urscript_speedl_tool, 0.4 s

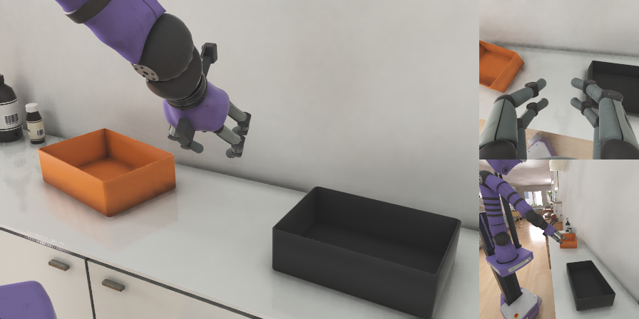R -40 304 780, 21 71 67, 95 3 -32, 38, tips 18 -27 147, 18 27 147, -18 27 147, -18 -27 147. Camera 1362, -1 40 92, 100 1 0

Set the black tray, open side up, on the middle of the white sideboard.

speedl(in_tool([-0.026, 0.119, 0.074, -0.67, -0.20, 0.17]), a=5)
rq_move(175)
set_thumb([0.000, 0.000, 0.000])
set_index([0.000, 0.000, 0.000])
set_middle([0.000, 0.000, 0.000])
set_ring([0.000, 0.000, 0.000])
